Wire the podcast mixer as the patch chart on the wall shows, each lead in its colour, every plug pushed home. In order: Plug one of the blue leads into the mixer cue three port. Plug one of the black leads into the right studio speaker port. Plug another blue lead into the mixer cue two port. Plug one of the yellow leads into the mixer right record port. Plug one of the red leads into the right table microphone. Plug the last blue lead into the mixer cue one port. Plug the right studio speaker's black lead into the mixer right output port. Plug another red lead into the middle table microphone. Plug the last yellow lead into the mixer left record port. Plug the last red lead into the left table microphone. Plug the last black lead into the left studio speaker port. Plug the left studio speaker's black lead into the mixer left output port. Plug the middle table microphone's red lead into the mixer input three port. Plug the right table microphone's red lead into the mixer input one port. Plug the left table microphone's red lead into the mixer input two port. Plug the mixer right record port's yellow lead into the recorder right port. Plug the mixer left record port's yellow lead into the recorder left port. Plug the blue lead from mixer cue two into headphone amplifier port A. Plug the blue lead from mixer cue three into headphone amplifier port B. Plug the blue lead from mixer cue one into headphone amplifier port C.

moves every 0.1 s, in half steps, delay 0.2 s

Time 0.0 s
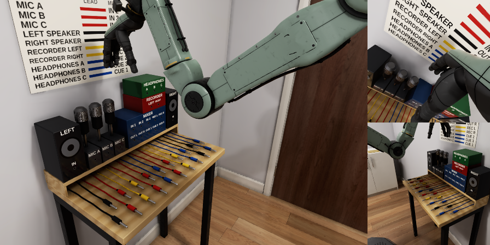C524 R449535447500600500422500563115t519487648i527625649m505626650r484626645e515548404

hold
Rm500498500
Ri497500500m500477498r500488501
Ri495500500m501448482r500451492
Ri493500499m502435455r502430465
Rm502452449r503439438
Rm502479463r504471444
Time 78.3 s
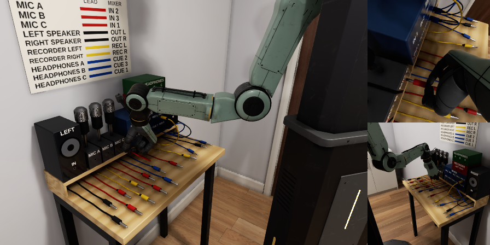C524 R452617443448585489559545567000t522545629i525566631m508554575r486552567e552554414

R479498512507504504500t501508496i501492496
R474498515507502506500t502509495i502491495
R474500517505502505500t502510495i502490495
R476500515503502505500
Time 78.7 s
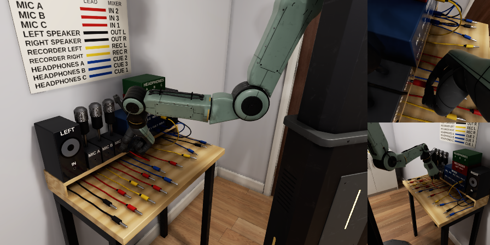C524 R450617445446584496560542568000t522546629i525566631m508554576r486552567e549553414

R476496515503502505500
R474496517
hold
hold
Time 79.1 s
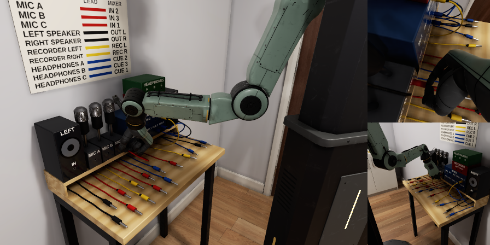C524 R448617446444583499561541568000t521546629i525565630m508554575r486552567e548553414

R476496513
R479496512t502507497i501494497m500499503r500499502
R484496507t501500499i500501499m500498508r500499506
R491494504t501494500i499507500m499500509r500497511
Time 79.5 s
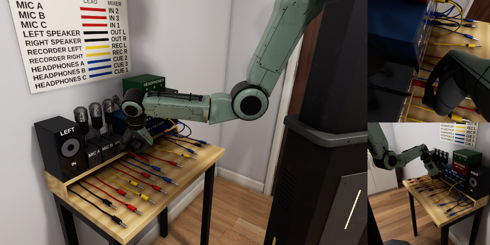C524 R448617446444583500561541568000t521546629i525566630m508554575r486552567e548553414

R498496502t501493500i499508500m499499511
R505498497t501492501i499507501r500499506
R512496492t502494502i500503501m500499504r500500503
R518492492t500498501i500500501m500500501
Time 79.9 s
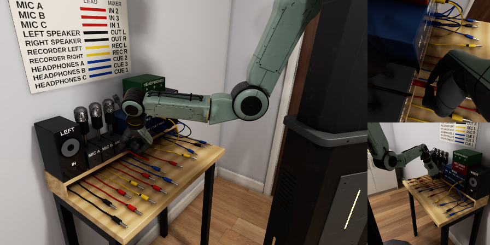C524 R448616446443582500560542568000t521543627i524571630m508553585r486549577e550553414

R523484491500498500500t500501500i500499500
R529480490500496500500
R538476486498488498500
R545474482497476497500
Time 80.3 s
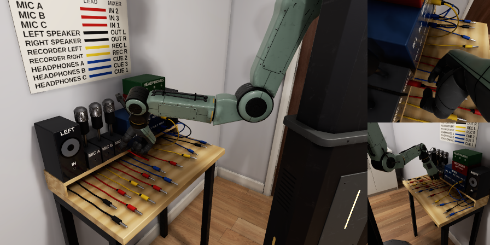C524 R452614444443582499560542568006t522538629i524574631m508552589r486549580e554554413

R550474477495460495500
R553478473496446491500
R550486477498438489500
R542496479499434487500
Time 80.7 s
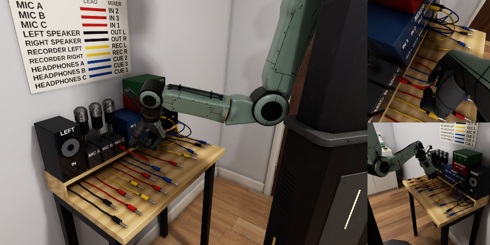C524 R461609439447584487547542578005t522539629i524574631m508552589r486549580e566556412

R533504483499432487500
R525508487501432488500
R521508490505432489500
R519506490507430489500
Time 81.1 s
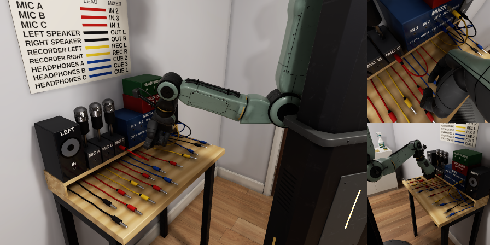C524 R472607434467587464508540591005t522539629i524574631m508552589r486549580e576557411

R521506490509430488500
R521506490509430490500
R521506490510430492500
R519508490512430494500
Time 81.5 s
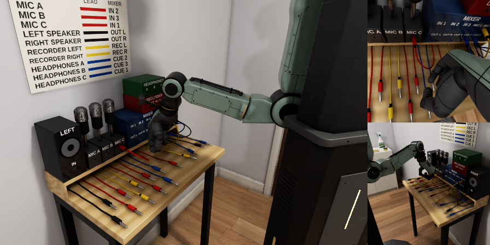C524 R477609431497591459463537585005t522539629i524574631m508552589r486549580e578557411

R514510491513428497500
R512514494512428501500
R507516497511432507500
R504516499510434510500
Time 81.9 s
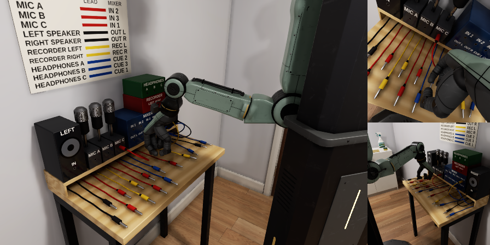C524 R483611429521594472425534557005t522539629i524574631m508552589r486549580e579557411

R502518500507436514500
R502518500505440513500
R502518502503442513500
R502520502501442515500
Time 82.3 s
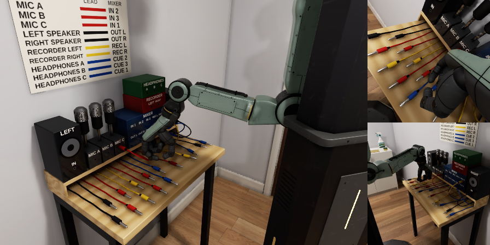C524 R484615430524597492404525514005t522539629i524574631m508552589r486549580e582557410

R500520502500442516500
R500520502499442514500
R498522502497442512500
R497526503495444511500
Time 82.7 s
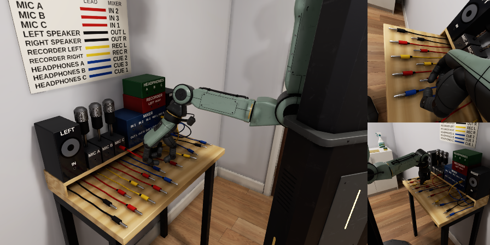C524 R484619430514599502406514470005t522539629i524574631m508552589r486549580e582557409

R494530507493448511500
R494530507492454508500
R495524505493464505500
R495514503495478503500
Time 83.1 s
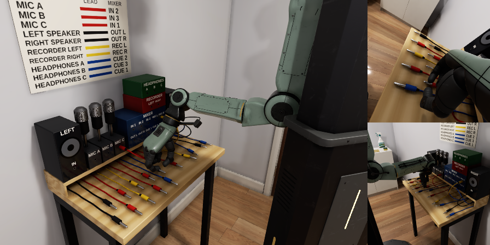C524 R482625431503600503426505433005t522539629i524574631m508552589r486549580e574557413

R498506502
R502502500500498500500
hold
hold
